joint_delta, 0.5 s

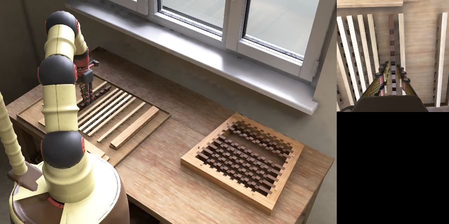R joints -42 42 32 68 0 38 -135, 532 451 45, 0 0 -100, 6 100 0, 21. Torso joints 259. Base. Camera -485 -761 1388, 59 43 -68, 58 -81 0

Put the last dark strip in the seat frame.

R501508502496500493499500 B500500500
